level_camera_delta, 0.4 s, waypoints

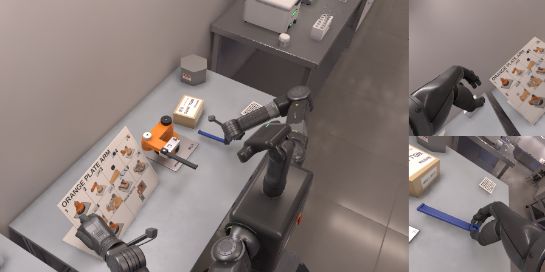R 199 1367 1271, -15 98 9, 50 0 87, 14, tips 14 31 124, 25 59 126, 6 61 125, -10 41 57, -22 41 52. L -250 1051 598, -38 85 38, 60 53 -60, 30, tips 15 -24 124, 24 -69 126, 6 -69 125, -10 -40 66, -22 -40 59. Base. Camera 1423, 5 73 69, 100 -7 0

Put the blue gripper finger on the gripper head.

R499434498500464500487t505533485i495483493m500486494r500501499l500500500 L500500499500500500501t500500501i501500500m500500500r500500500l500500500 B500501500
